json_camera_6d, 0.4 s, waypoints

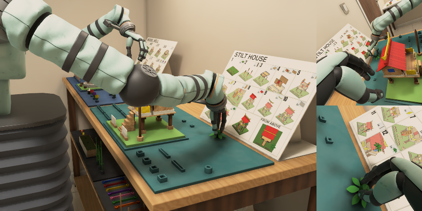R 196 83 987, 1 95 30, 57 -26 78, 10, tips 13 28 104, 20 49 106, 6 51 105. L -88 -181 1139, -6 100 -3, -88 -4 47, 30, tips 12 -18 105, 18 -61 105, 4 -60 106. Base. Camera 388, 0 -96 -28
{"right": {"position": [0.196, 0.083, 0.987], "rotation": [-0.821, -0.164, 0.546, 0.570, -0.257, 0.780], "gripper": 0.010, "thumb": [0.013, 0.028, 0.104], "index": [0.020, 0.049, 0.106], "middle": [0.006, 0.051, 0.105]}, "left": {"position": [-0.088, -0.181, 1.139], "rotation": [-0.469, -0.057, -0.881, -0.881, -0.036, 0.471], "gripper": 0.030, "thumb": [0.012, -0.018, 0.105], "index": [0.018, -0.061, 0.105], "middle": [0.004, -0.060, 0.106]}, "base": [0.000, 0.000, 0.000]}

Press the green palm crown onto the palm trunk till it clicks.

{"right": {"position": [0.196, 0.080, 0.986], "rotation": [-0.821, -0.164, 0.546, 0.570, -0.257, 0.780], "gripper": 0.000, "thumb": [0.013, 0.033, 0.103], "index": [0.019, 0.046, 0.105], "middle": [0.006, 0.048, 0.104]}, "left": {"position": [-0.088, -0.181, 1.139], "rotation": [-0.469, -0.057, -0.881, -0.881, -0.035, 0.471], "gripper": 0.030, "thumb": [0.013, -0.019, 0.105], "index": [0.018, -0.060, 0.105], "middle": [0.004, -0.060, 0.106]}, "base": [0.000, 0.000, 0.000]}
